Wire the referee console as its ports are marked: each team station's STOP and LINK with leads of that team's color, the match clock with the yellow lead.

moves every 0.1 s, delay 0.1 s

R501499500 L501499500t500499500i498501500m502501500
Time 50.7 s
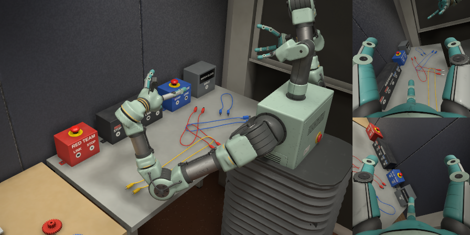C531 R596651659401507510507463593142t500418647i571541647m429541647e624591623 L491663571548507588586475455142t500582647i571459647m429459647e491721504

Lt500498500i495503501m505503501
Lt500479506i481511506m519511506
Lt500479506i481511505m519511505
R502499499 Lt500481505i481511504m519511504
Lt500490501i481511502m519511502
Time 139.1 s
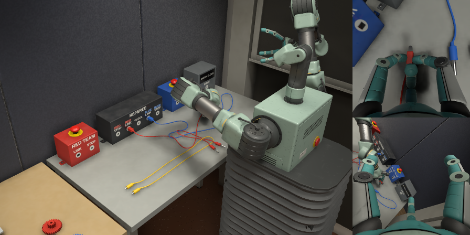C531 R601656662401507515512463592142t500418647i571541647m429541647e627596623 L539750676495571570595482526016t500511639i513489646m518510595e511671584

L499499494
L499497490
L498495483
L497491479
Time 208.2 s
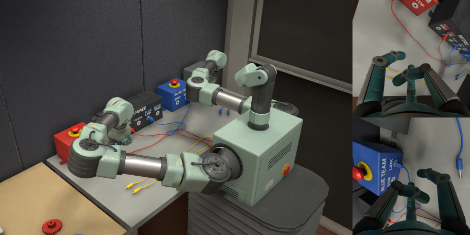C531 R537724683478591534540540418033t500528602i520511646m481511647e524676597 L445711555485587548475450583034t500471602i520489647m481489647e441656458

R539504478488534496500
R541516477488534496500
R542527476489533496500
R538532479490529496500
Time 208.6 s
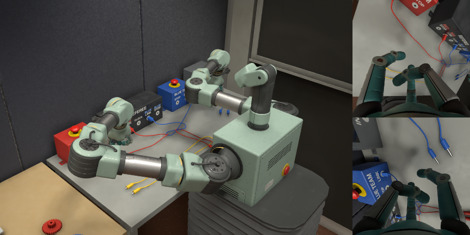C531 R549726676493596528510528405033t500528602i520511646m481511647e523679597 L445711555485587548475450583034t500471602i520489647m481489647e441656458

R530530483492523497500
R519520489495515498500
R511511494
hold
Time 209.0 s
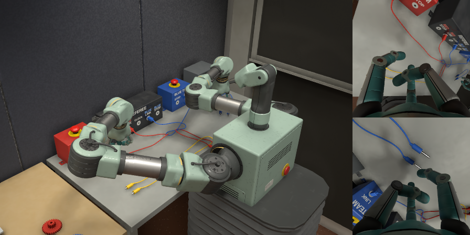C531 R558735671502598521487521403033t500528602i520511646m481511647e524685597 L445711555485587548475450583034t500471602i520489647m481489647e441656458

hold
hold
hold
hold
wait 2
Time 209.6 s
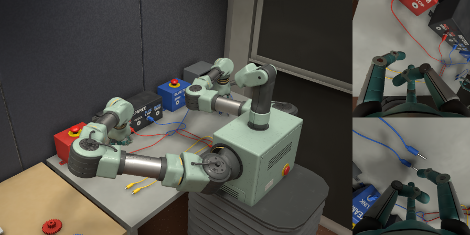C531 R559735670503598520486520403033t500528602i520511646m481511647e524685597 L445711555485587548475450583034t500471602i520489647m481489647e441656458

hold
hold
R502504504e503501505
R503509509
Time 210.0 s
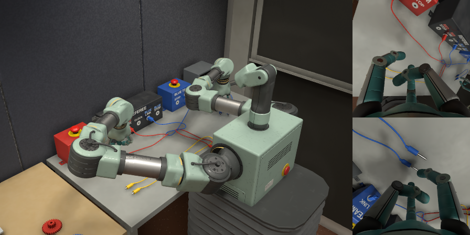C531 R559735670503598520486520403033t500528602i520511646m481511647e524685597 L445711555485587548475450583034t500471602i520489647m481489647e441656458

R505516516499499500500
R507521520
R507522520499498500500
R506521517
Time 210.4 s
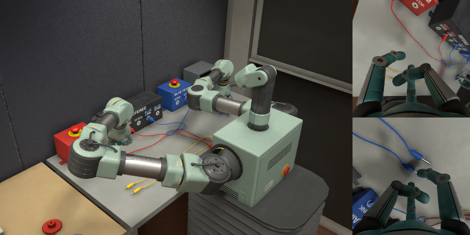C531 R560741676503598519487519403033t500528602i520511646m481511647e527688602 L445711555485587548475450583034t500471602i520489647m481489647e441656458

R504517512
R503515508
R502511505
R501508503
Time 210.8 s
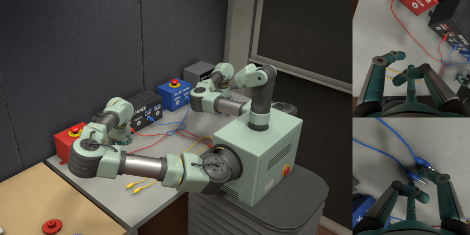C531 R561746679503598519488519403033t500528602i520511646m481511647e529692605 L445711555485587548475450583034t500471602i520489647m481489647e441656458

R501505502
hold
hold
Rm499501499
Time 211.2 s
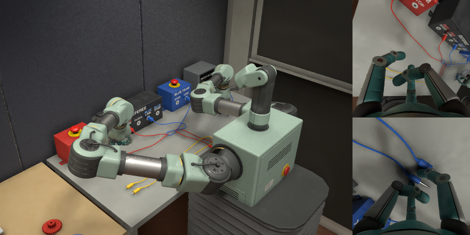C531 R561748680502598519488519403033t500528602i520511646m481511647e530693605 L445711555485587548475450583034t500471602i520489647m481489647e441656458

hold
Rm498502499
Rm499501500
Ri500500501
Rm501499500
hold
Ri501500501
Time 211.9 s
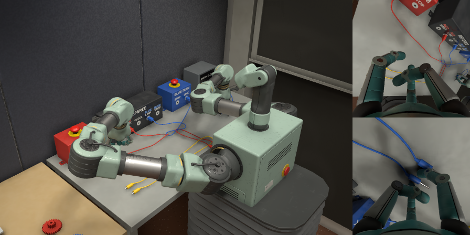C531 R561748680503598519487519403033t500528602i519511647m480512646e530693605 L445711555485587548475450583034t500471602i520489647m481489647e441656458

Rm507496501
Ri492495501m508495501
Rm508495501
Rm509495499
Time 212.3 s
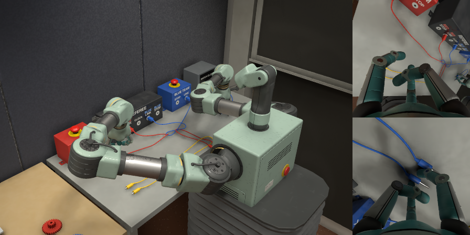C531 R561748680503598519487519403027t500528602i517509648m485508647e530693605 L445711555485587548475450583034t500471602i520489647m481489647e441656458

hold
Rm510495498
Rm511496498
Rm512496497
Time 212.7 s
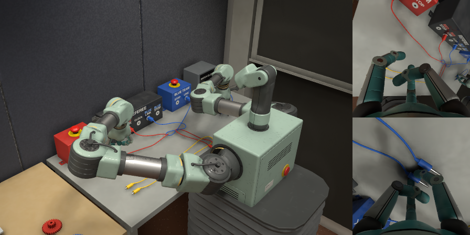C531 R561748680503598519488519403021t500528602i514507649m489505648e530693605 L445711555485587548475450583034t500471602i520489647m481489647e441656458

Rm515496494
Rm516496491
Rm513499493
Rm510502495
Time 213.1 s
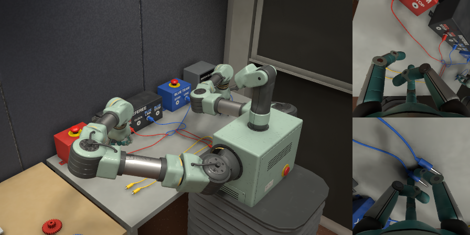C531 R561747680502598519488519403019t500528602i517506649m493502647e530693605 L445711555485587548475450583034t500471602i520489647m481489647e441656458

R503501500t500500499m508504495
hold
hold
hold
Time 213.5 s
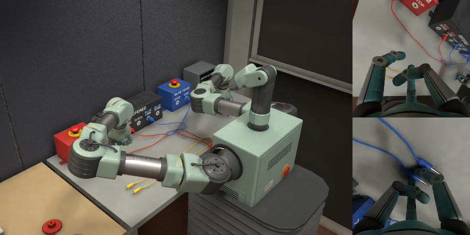C531 R561747680502598519488519403021t500528601i517506649m493506646e530693605 L445711555485587548475450583034t500471602i520489647m481489647e441656458

Rt500500501i485495493m509493492
Ri481494491m510491492
Rt500500499m510493492
Ri484496493m511499495
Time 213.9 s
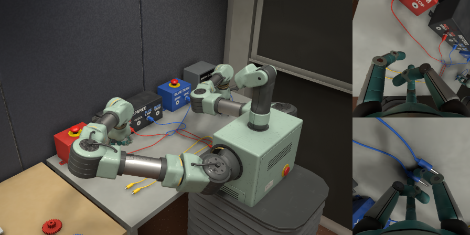C531 R561748680503598519488519403018t500528602i515504648m491500644e530693605 L445711555485587548475450583034t500471602i520489647m481489647e441656458

Ri487497494m512503496
Ri487496494
Rm511503496
hold
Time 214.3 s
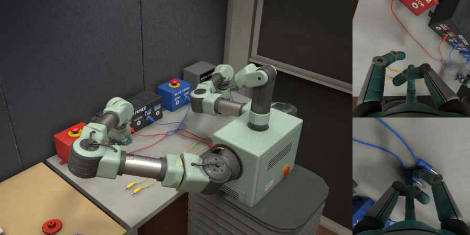C531 R561748680503598519488519403018t500528600i514503648m491500645e530693605 L445711555485587548475450583034t500471602i520489647m481489647e441656458

hold
hold
hold
R501493500
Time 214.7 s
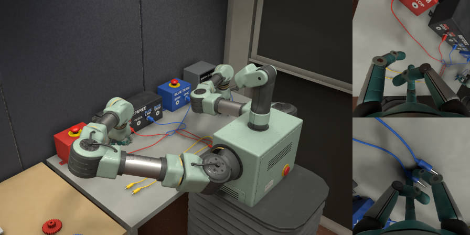C531 R561748680502598519488519403018t500528601i514503648m491501645e530693605 L445711555485587548475450583034t500471602i520489647m481489647e441656458

R501486499
R500477499500503500500
R499473498500508500500
R498475498500518500500
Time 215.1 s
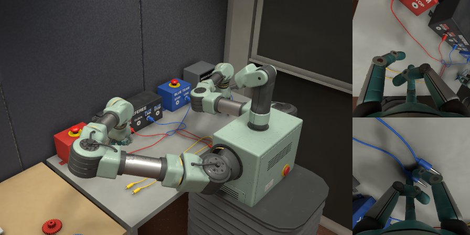C531 R561744680503598519486519403018t500528600i514503648m491501645e529690605 L445711555485587548475450583034t500471602i520489647m481489647e441656458

R497480498500527500500
R496485498500535500500
R495488497500538500500
R494491497500540499500
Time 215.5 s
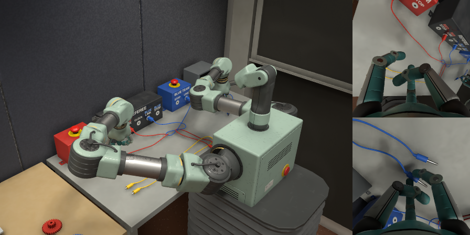C531 R560738679508598518461519410018t500528600i514503648m491501645e529689604 L445711555485587548475450583034t500471602i520489647m481489647e441656458

R495493497500540499500
R495495497500541500500
R496496497501541500500
R496498497501541500500
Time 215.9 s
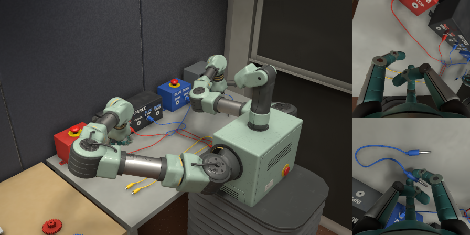C531 R558736678515598513427520434018t500528601i514503648m491501645e529692605 L445711555485587548475450583034t500471602i520489647m481489647e441656458

R496498498500541500500
R496499498500541500500
R496499498500541500500
R496499497500541500500
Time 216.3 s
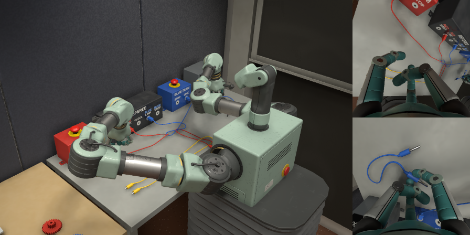C531 R557736677520598506406520471018t500528600i514503648m491501645e532694607 L445711555485587548475450583034t500471602i520489647m481489647e441656458

R496499497500541500500
R496500497500540500500
R496501498500540500500
R496502497500540500500
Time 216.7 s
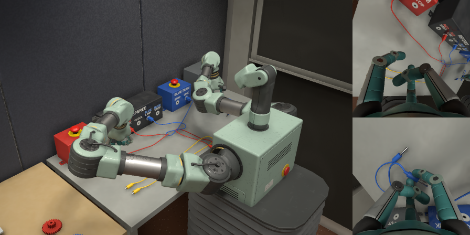C531 R555736676521598497403521513018t500528601i514503648m491502645e535694611 L445711555485587548475450583034t500471602i520489647m481489647e441656458

R496502497500541500500
R496504497500540500500
R497507498500538500500e512502511
R498514498500528500500e508505506
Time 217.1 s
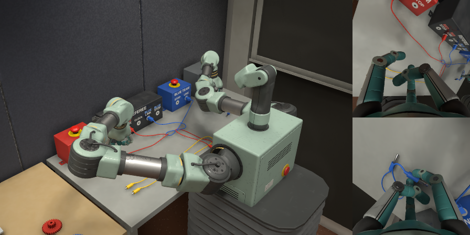C531 R553737675518598489417521552018t500528600i514503648m491502645e538695614 L445711555485587548475450583034t500471602i520489647m481489647e441656458

R499521498e506511503
R499524498
R500522499
R501515500
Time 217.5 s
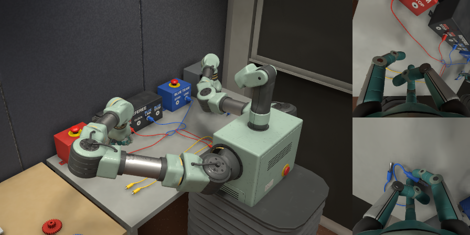C531 R553744675515598485428521567018t500528600i514503648m491502645e539699614 L445711555485587548475450583034t500471602i520489647m481489647e441656458

R502510500
R501505499
R501502499
hold
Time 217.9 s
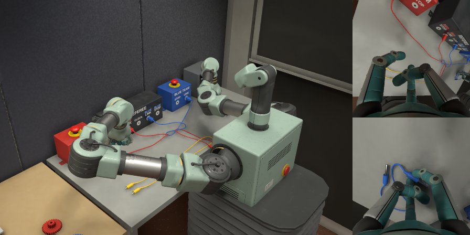C531 R553747675515598486428521567018t500528601i514503648m491502645e540701614 L445711555485587548475450583034t500471602i520489647m481489647e441656458

hold
hold
Ri505503500m494504499
Rt500500501i508505499m492505499
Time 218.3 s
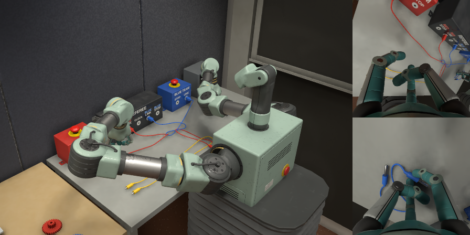C531 R553747675515598486428521567019t500528600i515503647m490502645e540701614 L445711555485587548475450583034t500471602i520489647m481489647e441656458

Rm492504499
Rt500500502i508505500m492505499
Ri502504500m493506501
Ri499503500m496505502
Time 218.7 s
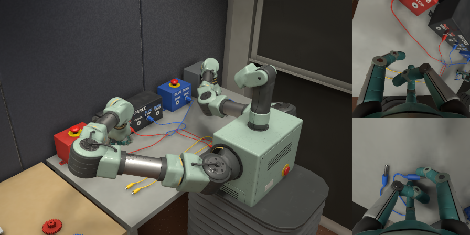C531 R553747675515598486428521567033t500528602i523509647m481508644e540701614 L445711555485587548475450583034t500471602i520489647m481489647e441656458

Ri497502500m499503503
hold
hold
Rm501500500
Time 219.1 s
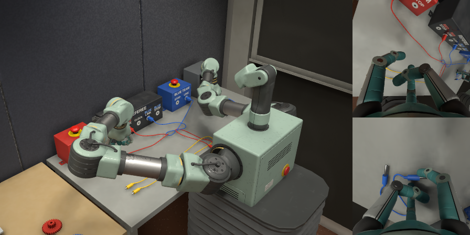C531 R553747675515598486428521567034t500528603i520511647m479511647e540701614 L445711555485587548475450583034t500471602i520489647m481489647e441656458

hold
hold
hold
R503492497
R505483496
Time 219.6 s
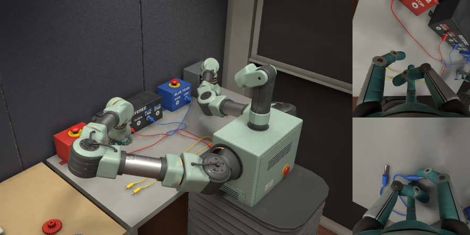C531 R553747675515598486428521567033t500528603i520511647m480511647e540701614 L445711555485587548475450583034t500471602i520489647m481489647e441656458

R509470494
R511462494500498500500
R512464496501488501500
R510472498500476501500i500501500
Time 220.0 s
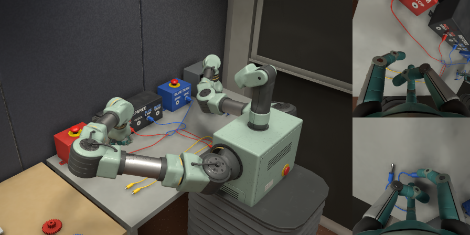C531 R555739674515598486428521566033t500528603i520511647m480511647e537694613 L445711555485587548475450583034t500471602i520489647m481489647e441656458

R509480500500466502500
R508484502500461502500
R508485503501460502500
R508485504501459502500
